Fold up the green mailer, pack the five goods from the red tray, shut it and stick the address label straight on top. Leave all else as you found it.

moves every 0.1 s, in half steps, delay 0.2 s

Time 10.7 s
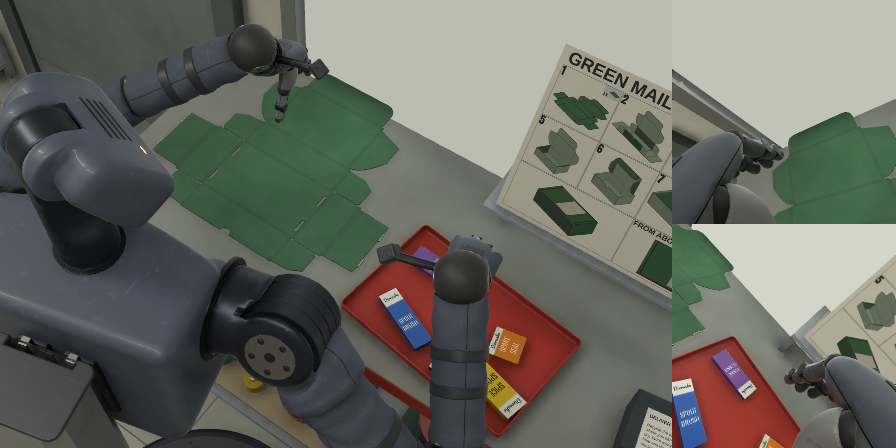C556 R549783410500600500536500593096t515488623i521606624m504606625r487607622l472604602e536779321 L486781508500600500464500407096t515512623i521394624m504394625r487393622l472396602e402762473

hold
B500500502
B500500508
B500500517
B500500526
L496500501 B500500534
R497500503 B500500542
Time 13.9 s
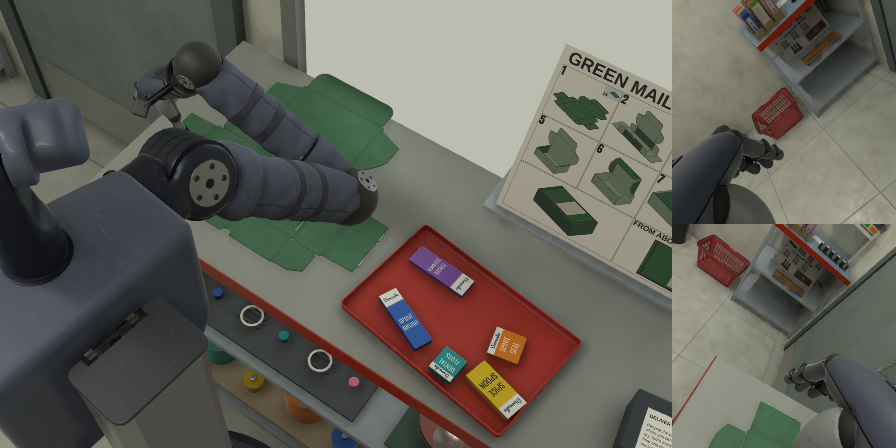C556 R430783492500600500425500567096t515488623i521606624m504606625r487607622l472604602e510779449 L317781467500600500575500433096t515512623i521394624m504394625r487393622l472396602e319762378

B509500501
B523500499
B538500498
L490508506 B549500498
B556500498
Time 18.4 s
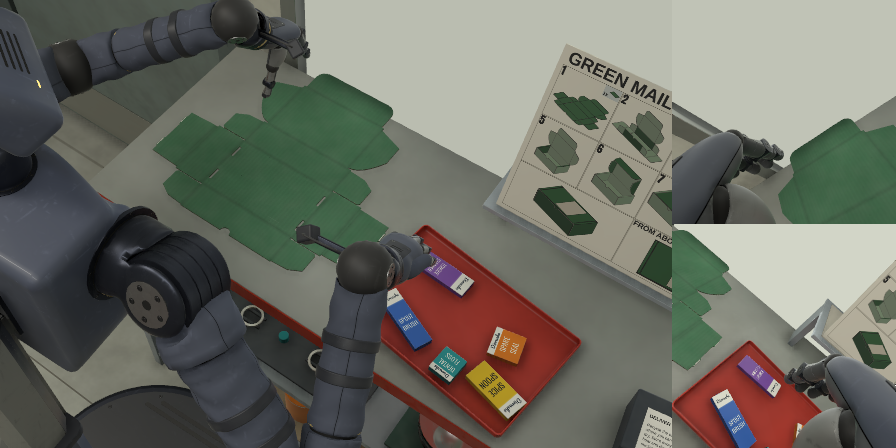C556 R524783411500600500555500583096t515488623i521606624m504606625r487607622l472604602e493779328 L484782520500600500445500417096t515512623i521394624m504394625r487393622l472396602e393762504

R499500503 L497500503 B500500490
hold
R499498503
hold
hold
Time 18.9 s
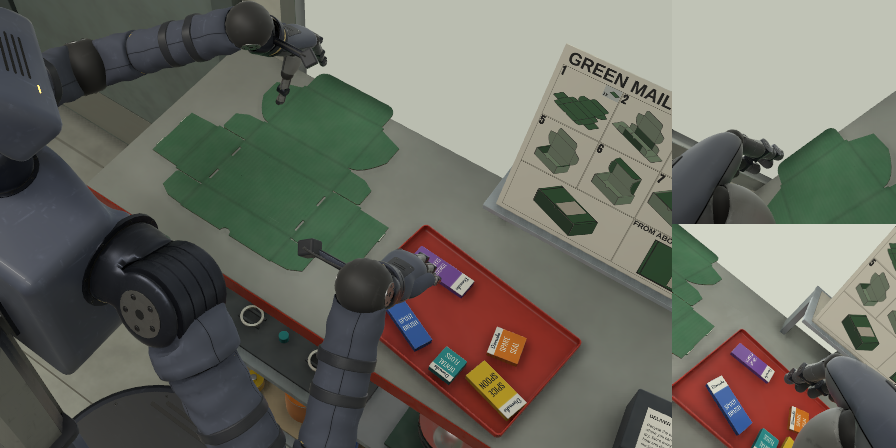C556 R525783405500600500559500581096t515488623i521606624m504606625r487607622l472604602e489779323 L489781516500600500441500419096t515512623i521394624m504394625r487393622l472396602e400762505

hold
R500502500 L500502500
R500512500e500512500 L500512500e500512500
R500530500e500530500 L498530501e500530500
R500544500e497544499 L500546500e500544500
R500550500e495546498 L500550500e499548498
R500550500e493546498 L500550500e499546498
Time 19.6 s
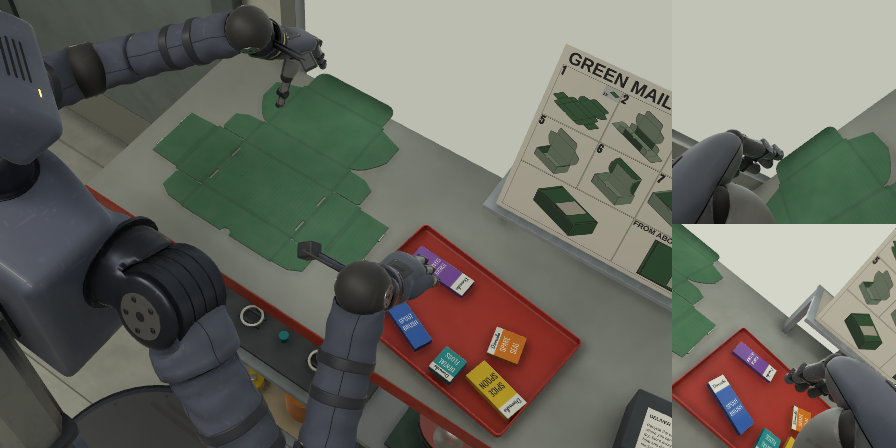C556 R524786405500600500559500581096t515488623i521606624m504606625r487607622l472604602e489782323 L489785516500600500441500419096t515512623i521394624m504394625r487393622l472396602e399765504

R500542500e498542501 L500542500e500542500
R500528500e510536503 L500528500e503534503
hold
hold
hold
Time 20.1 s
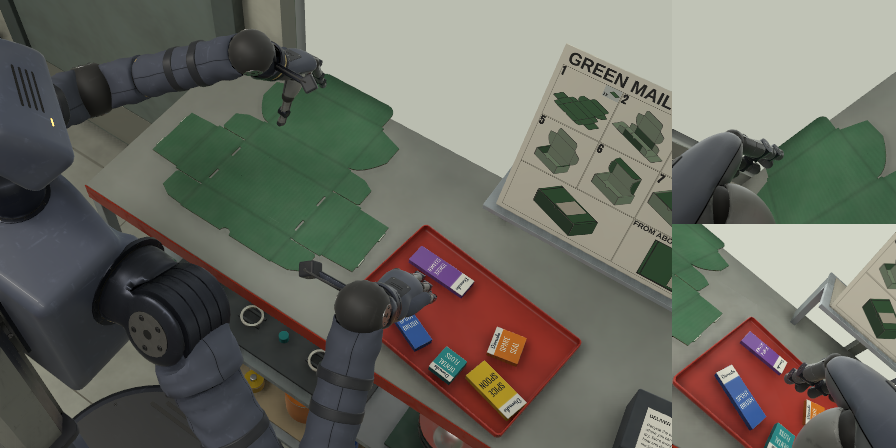C556 R524798405500600500559500581096t515488623i521606624m504606625r487607622l472604602e489793323 L489796516500600500441500419096t515512623i521394624m504394625r487393622l472396602e399777504

hold
hold
hold
Ri499500500m500490500r500497501
Ri497500500m500466493r500476499l501488505
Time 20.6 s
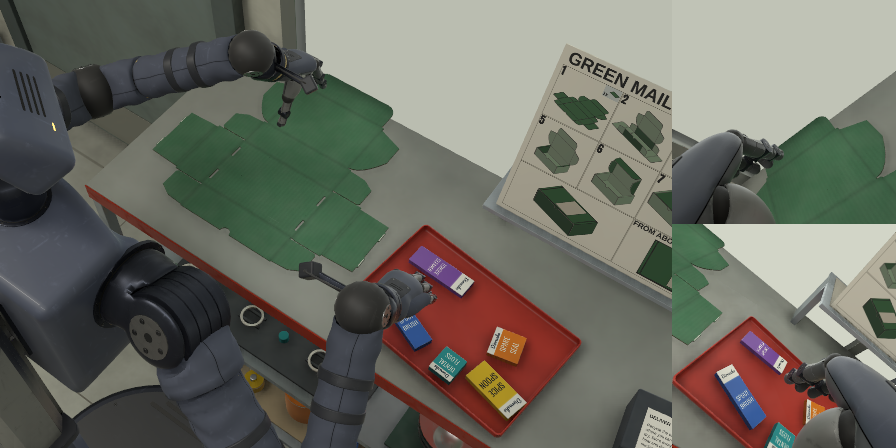C556 R524798405500600500559500581096t515488623i521606624m504606625r487607622l472604602e489794323 L489796516500600500441500419096t515512623i521394624m504394625r487393622l472396602e399777504

Ri495500500m501445471r501442481l505457504
Ri495500500m502451457r502440455l507437480
Rm502473462r502462451l505450456
Rm501492480l503478458
Rm501498493r501499489
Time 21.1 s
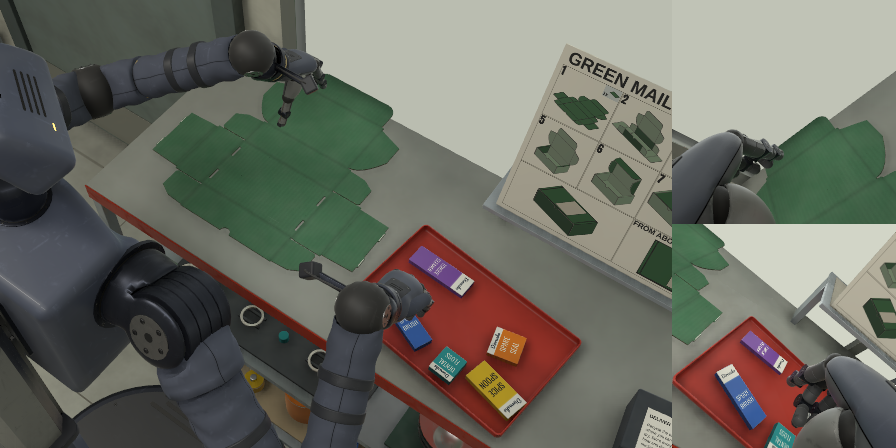C556 R525798405500600500559500581075t515488623i517605624m505551599r488550603l476560605e489794323 L489796516500600500441500419096t515512623i521394624m504394625r487393622l472396602e399777505

Rm500500495r501500497l500502493
Rm500500496r501500498l500501497
Rm500500497r500501495l500501497
Lt509495502i500496498m500499500
Lt540471500i501488494m500489498r500496499l500499499
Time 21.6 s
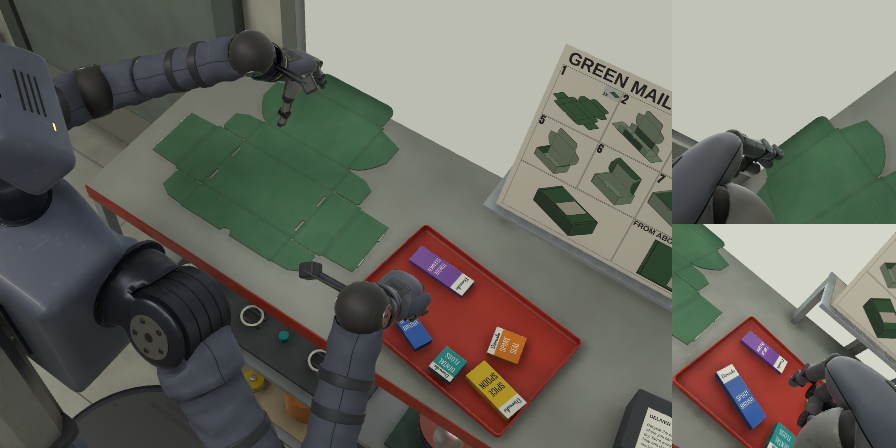C556 R525798405500600500559500581072t515488623i515605624m506544576r490539570l478539562e489794323 L489796516500600500441500419096t515512623i521394624m504394625r487393622l472396602e399777504

Lt558440485i504472483m500473493r498485494l497496497
Lt548416465i505465474m500465486r497477489l493488491
Lt506413453i505471476m500470483r496474484l489482485
Lt482440465i502486486m500484488l491484485
Lt483473483i501495494m500491492l494490488
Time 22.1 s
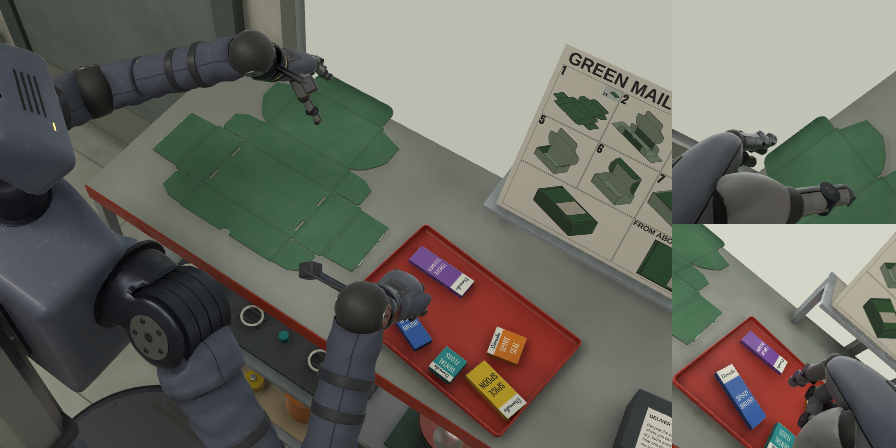C556 R525798405500600500559500581072t515488623i515605624m506543575r490540566l479539560e489794323 L489796516500600500441500419073t575457610i524371611m504368619r486379616l469393601e399777505

Lt489492498i501501501m500499499l498497496
Lt494503507i502506506m500528516r500513509l499501500
Lt490511514i503516513m501585513r503559516l504532518
Lt483517515i502524517m501604471r506595486l513572506
Lt476518511m501575443r506581446l517580471
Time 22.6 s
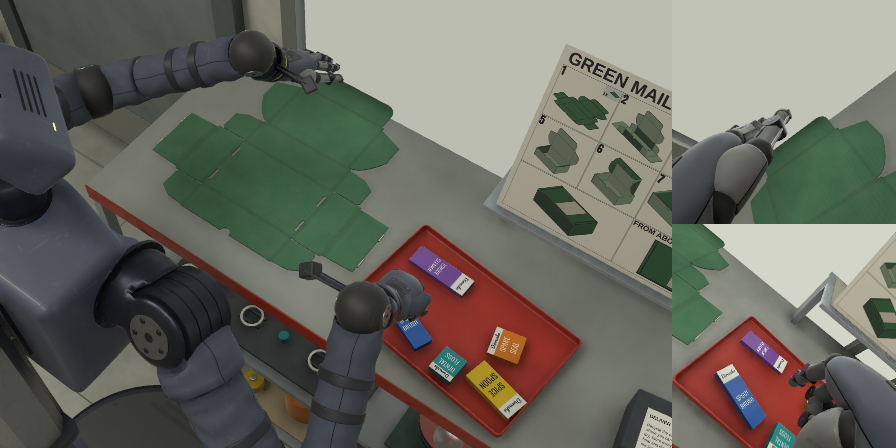C556 R525798405500600500559500581072t515488623i515605624m506543575r490540566l479539560e489794323 L489796516500600500441500419026t558400579i527362603m504357611r483365606l460379588e399777504

Lt483512507i501509504l510550452
Lt491505501i500502500r501507469
Lt499502499i500501500m500500493r501500493l503500488
Lt500502500i500499499m500499496r500499495l501499495
Lt500502500
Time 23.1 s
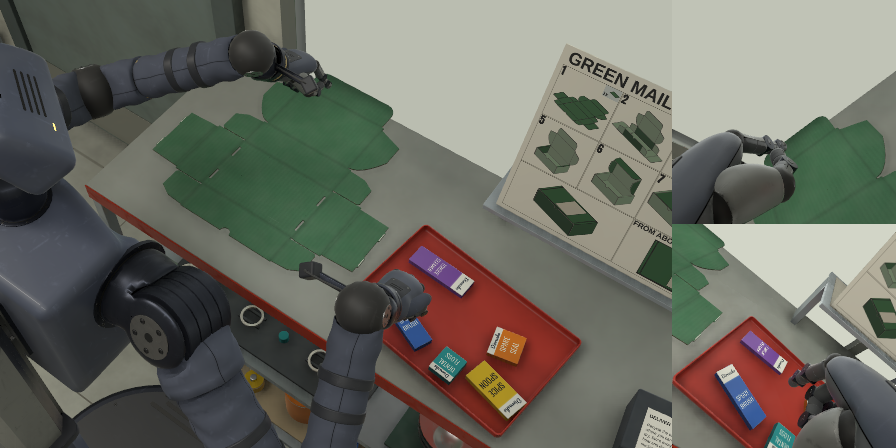C556 R525798405500600500559500581072t515488623i515605624m506543575r490540566l479539560e489794323 L489796516500600500441500419000t533420595i529390623m505461568r490463564l477464560e399777504

hold
Ll500500499
Ll500500499
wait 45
R513510538500486500500t500502501i500498501 L468514500500512500500
R521522575500470500500t500504501i500496501 L436528502501526502500
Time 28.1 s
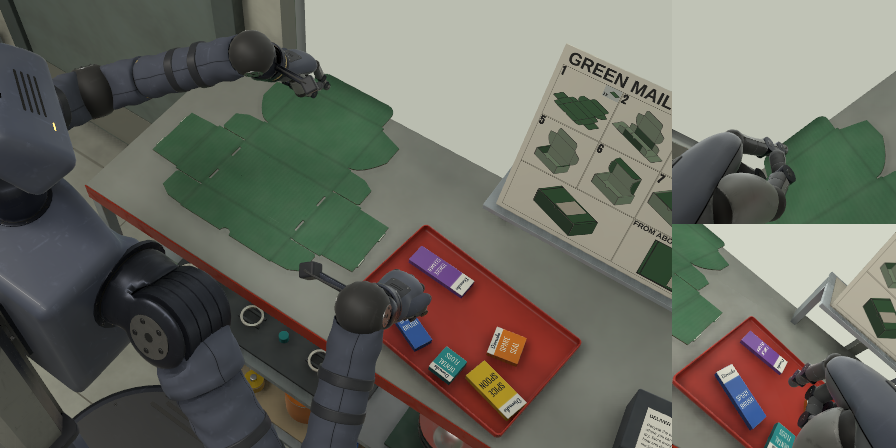C556 R525798405500600500559500581072t515488623i515605624m506543575r490540566l479539560e489794323 L489796516500600500441500419000t533422595i528393624m505460564r490462559l478463554e399777504

R499530591500464500500i500493502m500500499 L426534508499530503500
R465532587500464500500t500510503i500485503m500500498r500500498l500500498 L431530510498530501500
R441530575502462499500t500504501i500495501m500501500r500499500l501500500 L429526506498530501500
R432526568502462499500t500512503i500489502m500500498r500500499l500500499 L426524503499532503500
R439526569502464499500t500500499i500504498m500500501r500500501l500500501e524518551 L428526503499532503500
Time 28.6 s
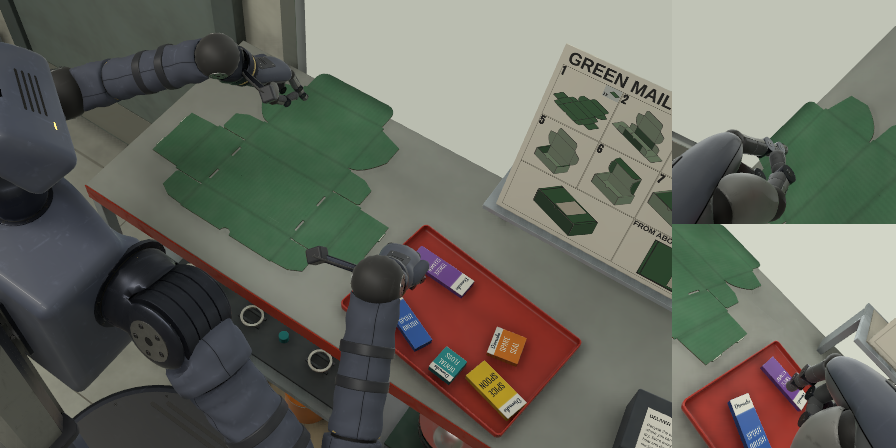C556 R524804422499600499538501592063t515493624i515597626m506543574r490540565l479539559e502790330 L475803517499600500426499433000t533422595i528393624m505460564r490462559l478463554e382783508

R453526577502464499500i500502499e524524566 L429530504499530503500
R461526582503462501500t500496498e523526575 L431532506499530503500
R466524582503462501500t500502499i500498499e517526581 L433528505499530503500
R466526582503462501500t500505502i500490501m500500499r500500499l500500499 L431528504498530501500
R465526580503464501500t500519502i501477500m500500497r500500497l500500497 L427528505498530501500
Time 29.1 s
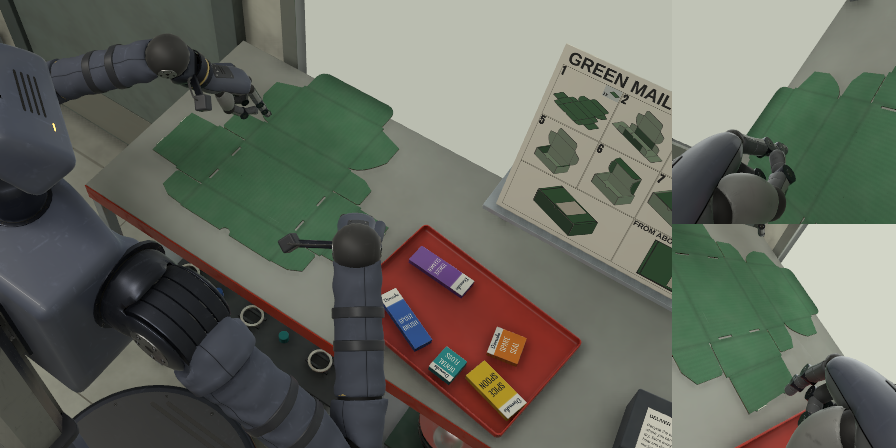C556 R509811442500600499505501600057t515497625i515595626m506543574r490540566l478539560e509794345 L456810517497600501410498457000t533422595i528393624m505460564r490462559l478463554e359785510

R465526580500464500500t500501499i500499500m500500501r500500501l501500500 L425530506499530503500
R465526580500464500500t500501498i500504499m500500501r500500501 L426528508499530503500
R467528580502464499500i500506499 L428530509497530503500
R471530578503464501500t500497499i500500499l500500501 L428530509497530503500
R471526578503464501500t500503500 L429530506499530503500
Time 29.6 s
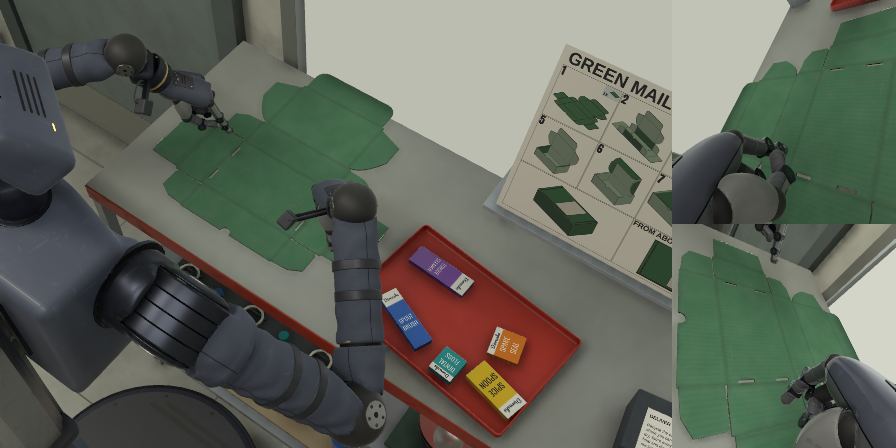C556 R499818463500600499471501596044t515505625i515585626m506543574r490540566l479539559e510800368 L437818518496600501401496484000t533422595i528393624m505460564r490462559l478463554e336780507

R469524579502464499500t500504500i500498500 L431530504500532500500
R466522578502464499500 L429530506498532501500
R465524576500464500500t500503499i500495500 L428528507499530503500
R467526575500464500500t500503500 L428526507499530503500
R471526569503466501500t500504500 L433526505499528503500
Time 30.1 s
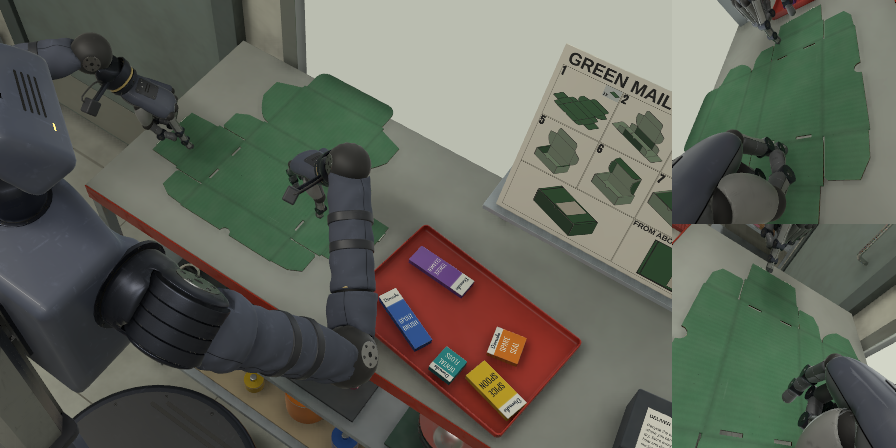C556 R491826484500600500441500580041t515507625i515584625m506543574r490540566l479539560e508800391 L418826520494600502401494513000t533422595i528393624m505460564r490462559l478463554e321772503

R483516543503478501500t500501500 L458516504499518503500
Rt500508500i500492500m500500499r500500499l500500499
Rt500502500i499500500m500500501r500500501l500499500 L499498498500502500500
Rt500506500i500495500m500500499r499500500l500500499 L503498497
Rt500499500i500504500m500500501r500500501l500500501
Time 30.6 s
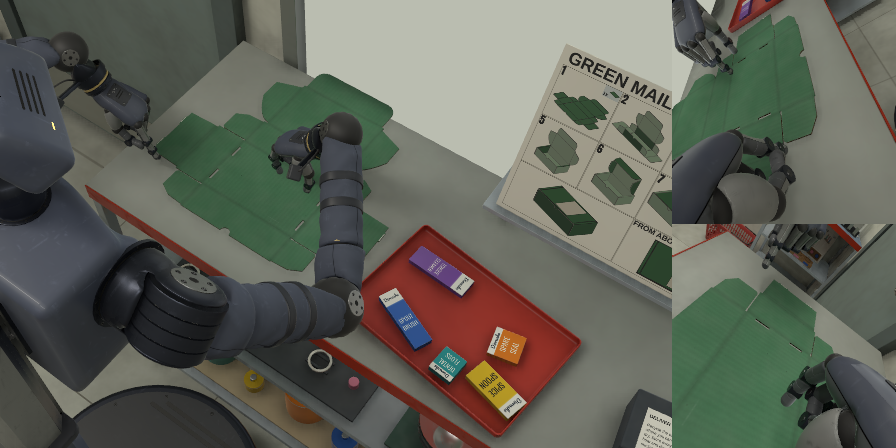C556 R484831498499600500423500564034t515512624i515578625m506543574r490540566l479539560e503796408 L404831521493600502405493531000t533422595i528393624m505460564r490462559l478463554e314767501

Ri500503500
hold
R500516500 L502506495501500504500
R499544503t500499500l500500499 L506516487504500511500
R499558503 L507520484505500513500
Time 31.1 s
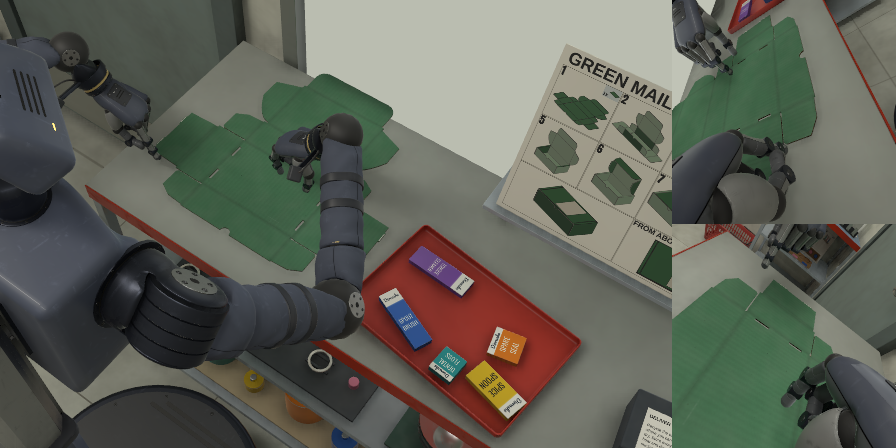C556 R484831498499600500423500564032t515514624i515580625m506543574r490540566l478539560e503797408 L404831521493600502405493531000t533422595i528393624m505460564r490462559l478463554e314767501

R501554502 L505516491
R501536502 L503516497501500504500
R501532497 L501526497502500506500
L506528500500500506500
Rt499503500 L509518501
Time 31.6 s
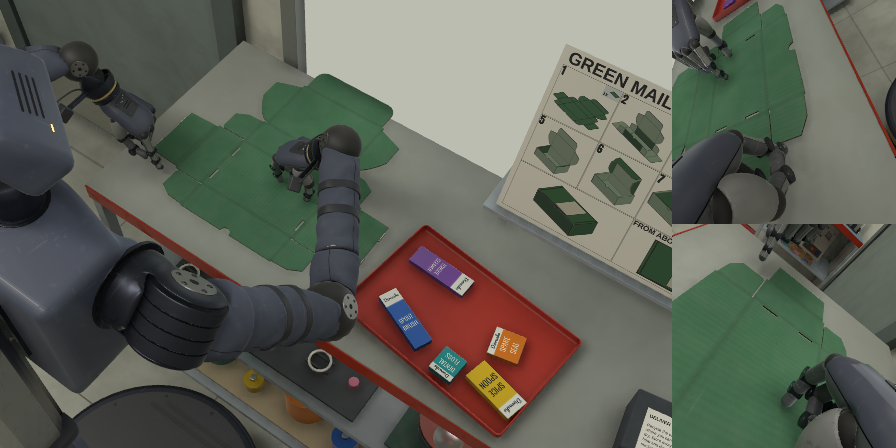C556 R484839499500600501424500565035t516511624i515579625m506543575r490540566l478539559e501798408 L405835518486599505406485531000t533422595i528393624m505460564r490462559l478463554e317770501

R502532495498500501500i500502501 L510504498
Rt498504501i500502501 L514502492i500496498
L514508492497500493500i501496497
Rt498505501 L508516499492500480500i501495497
R503532497 L501522504488500470500i501495496
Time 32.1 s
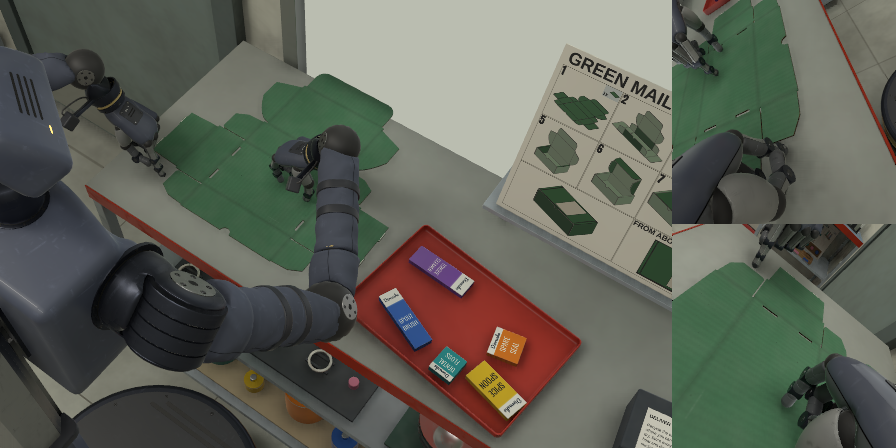C556 R484839499500600501424499565035t516511624i515579625m506543575r490540566l478539559e501798408 L407838516484599505406483531000t533422595i528394624m505460564r490462559l478463554e319773502

L501524502489500466500i501494495
Ri501502500 L503526501488500464500
Rt497505499i501503500 L503526501486500465500i501492494e483512479
Rt497506499 L505522502487500467500i502493495
L507516502489500468500
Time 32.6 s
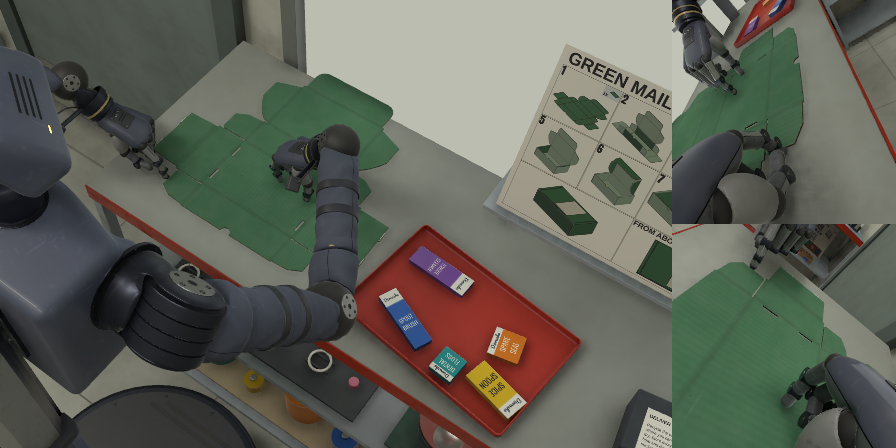C556 R484839499500600501424500565035t516512625i515579625m506543575r490540566l478539559e501798408 L408842515510599497406511531000t533422595i528395622m505460564r490462559l478463554e313774497

L507508502492500473500i502492497
Rt496506500 L504500500493500481500i502489497
L508492499496500491500i502491498
Rt496507500i500503501 L512484497i502490498
L515478494i501492499
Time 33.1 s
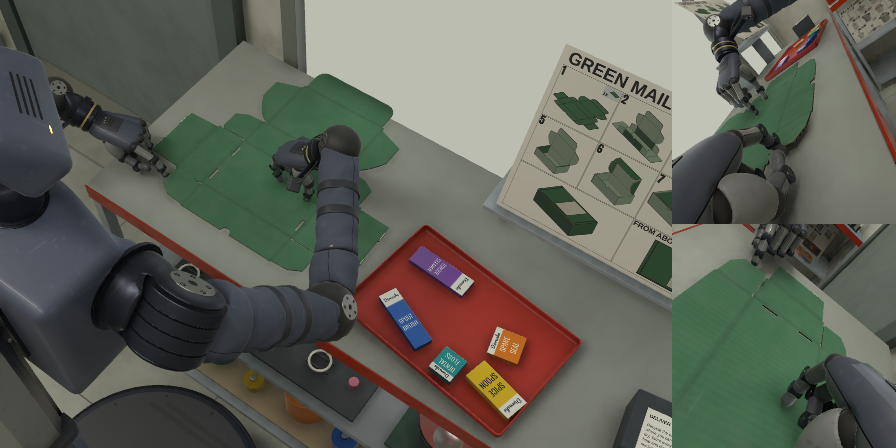C556 R484839499500600501424500565035t516512624i515580625m506543575r490540566l478539559e501798408 L409845515536593488412538529000t533422595i528394619m505460564r490462559l478463554e312779491

L518472491i502490498
L523472487i501491498
R503532497t496508499 L528476485i502491498
L537482479501500508500
Rt496508499 L548484470507500523500i501494498
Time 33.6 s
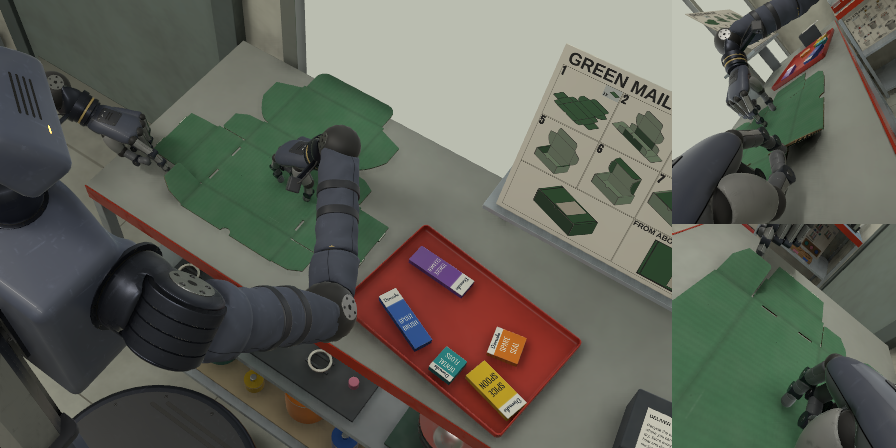C556 R484839499500600501424500565035t516512625i515580625m506543575r490540566l478539559e501798408 L411838513538592488413540529000t533422595i528393621m505460564r490462559l478463554e310777492

L555488465510500524500i500497499
L553498466506498515500i499502502
L551512465i499504503e534518515
L548526468i499505503
Rt495507500i501501500 L541538473i499507503
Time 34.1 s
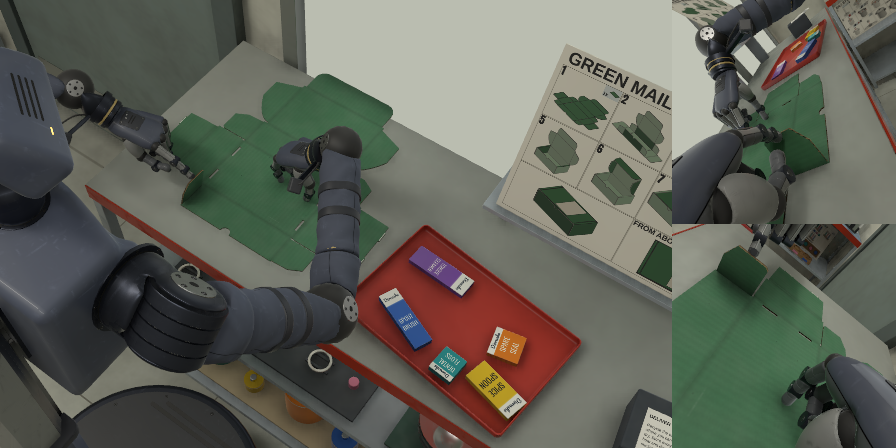C556 R485839499500600501424499565034t515514624i515582626m506543575r490540566l478539559e501799408 L422833505527596491409529530000t533422595i531379616m505460564r490462559l478463554e315776497

Rt495507500 L532546483i499508503
L519538495i499507503
L509524501i499505502
R499532498 L497496508501500504500i499504502
Ri501500501 L483460517502500506500
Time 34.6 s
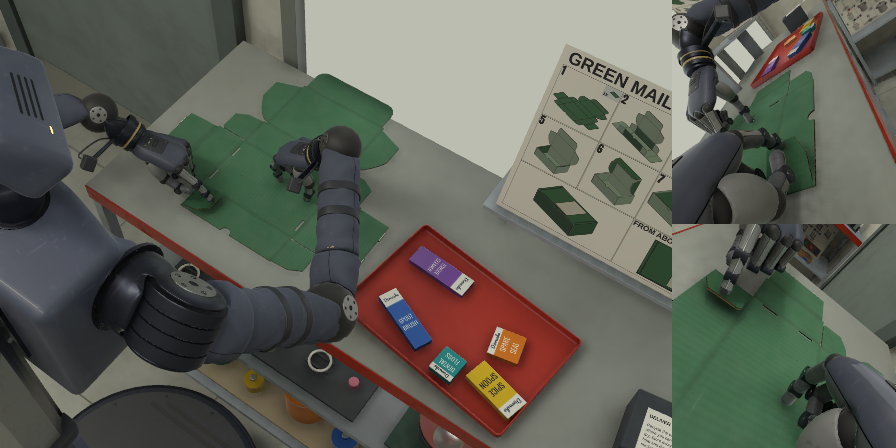C556 R484839499500600501424500565034t515514624i515581625m506543575r490540566l478539559e501798408 L431842498527596491409528530000t533422595i529388621m505460564r490462559l478463554e322784497

L468446532502500506500
L455460544i500500499
L448486548i500498499
L446508547
L464510555500500506500
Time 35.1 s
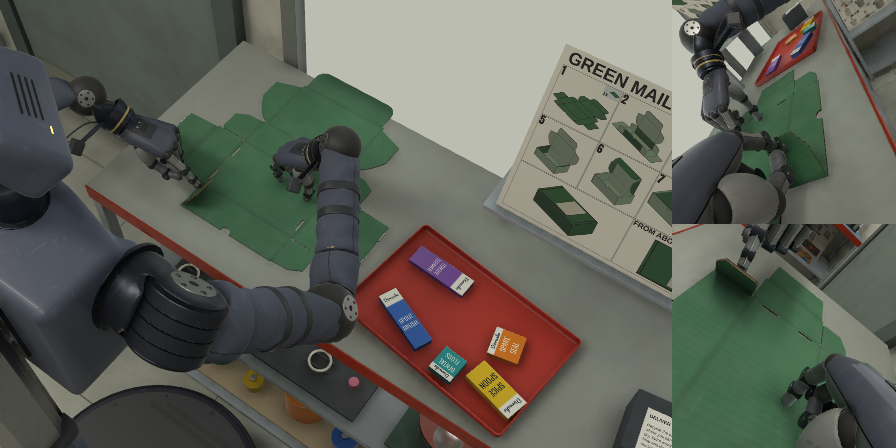C556 R484839499500600501424499565034t515513624i515581626m506543575r490540566l478539559e501798408 L424834504524597493408524530000t533422595i528392623m505460564r490462559l478463554e317776499

Ri501501500 L497496574504500516500
Rt495507499 L522484588507500523500
L532484591508500525500
L535492589508500525500e574508542
Ri501500500 L540498590507500523500
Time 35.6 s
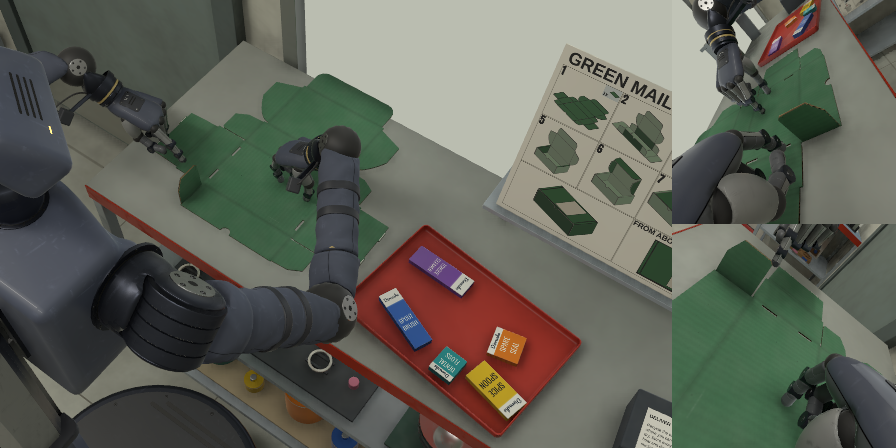C556 R484839499500600501424500565034t515513624i515581626m506543575r490540566l478539559e501798408 L417832520514599496406515531000t533422595i528390622m505460564r490462559l478463554e319774501

L543504588508500520500
Rt494508499 L546506585507500517500
L550510583506500515500
Rt494508500 L553518585506500515500
L545528564506500515500
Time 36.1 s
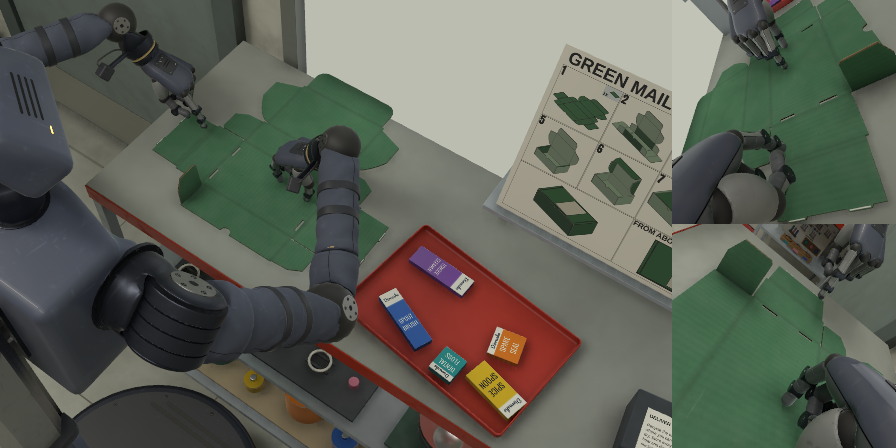C556 R484839499500600501424500565034t515513624i515581625m506543575r490540566l478539559e501799408 L426831543495600501405495531000t533422595i528390622m505460564r490462559l478463554e341776511

L525536531505500513500
Ri501499501 L509532505
L504518499503500503500
L504508500
L505504502
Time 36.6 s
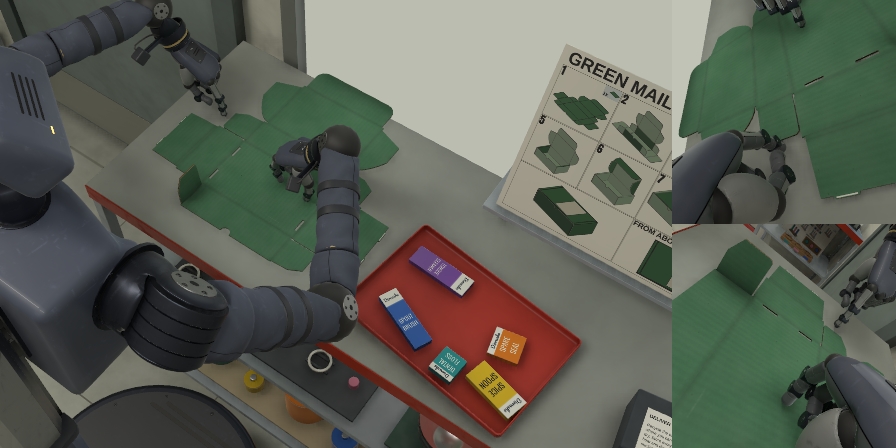C556 R484839499501600500424500565034t515513625i515581625m506543575r490540566l478539559e501798408 L433837555484599505406483531000t533422595i528390622m505460564r490462559l478463554e360776515

hold
hold
hold
Rt495508498
hold
L505508507
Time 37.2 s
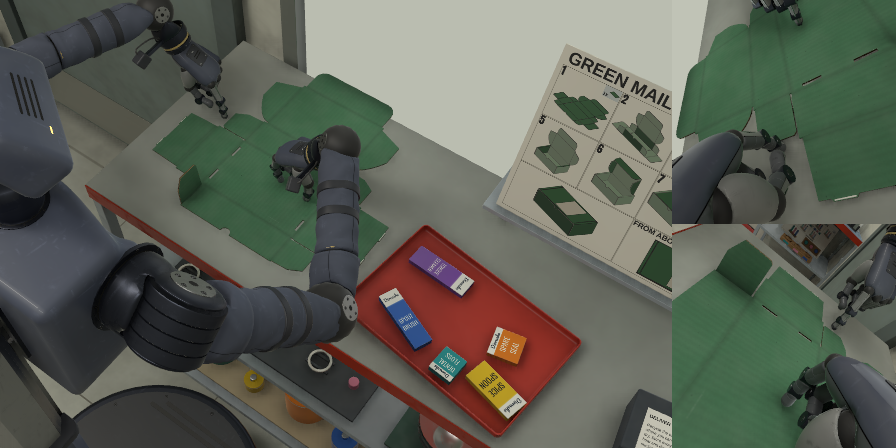C556 R484839499500600501424500565034t515513625i515580626m506543575r490540566l478539559e501799408 L434837555483598506406482531000t533422595i528390622m505460564r490462559l478463554e360777514

Ri501500500 L506508509
hold
Rt498505500
Rt498504500 L503504503i501500500
Rt499503501
L507504502
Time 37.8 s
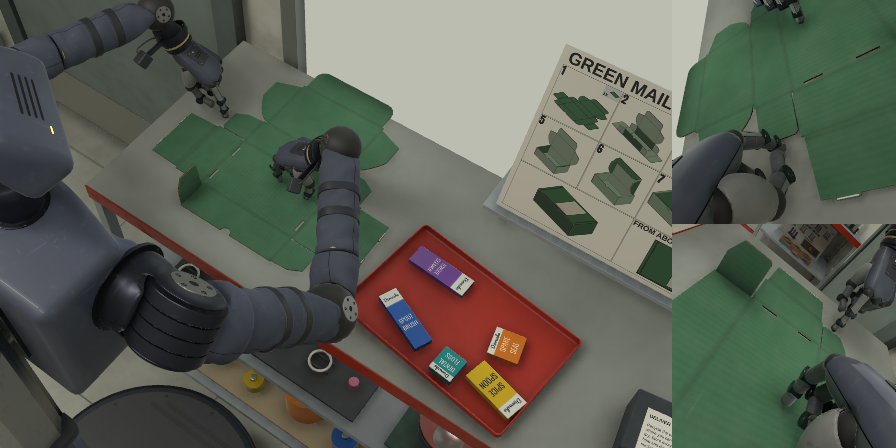C556 R484839499500600501424499565031t513516623i515580625m506543575r490540566l478539559e501799408 L434838555483598506406482531000t533422595i528390622m505460564r490462559l478463554e361777514

Rt500503501 L512506497
Rt500502501 L515508494498500494500
L509516496493500481500i499500500
Rt500501501 L502524499488500470500i500498499
R502532495t501501501 L501528502487500467500i500497498
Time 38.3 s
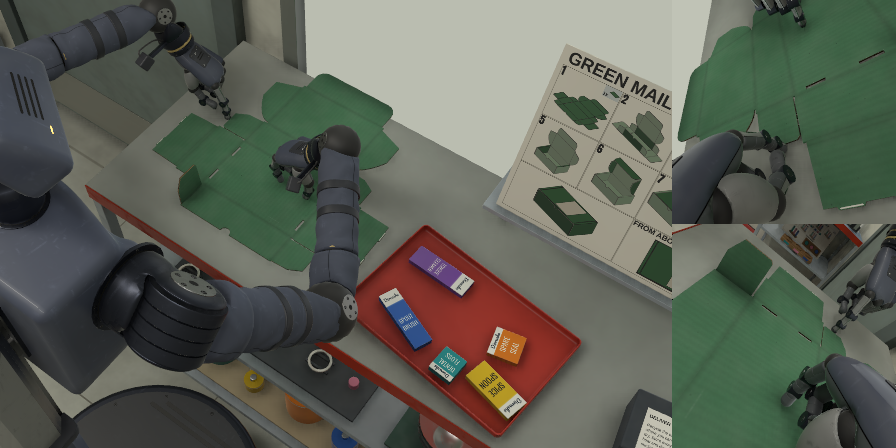C556 R484839499500600501424500565031t513516624i515580625m506543575r490540566l478539559e501799408 L436838554487599505406486531000t533422595i529393623m505460564r490462559l478463554e361777514

Rt501500501i500501501 L503530501486502465500i501496498
L504528500486502465500i501494498
Rt502500500 L504526499487500467500i501492497
Rt502499500i500502500 L504522499489500468500i502491497
Ri500503500 L506518498492500473500i502490496
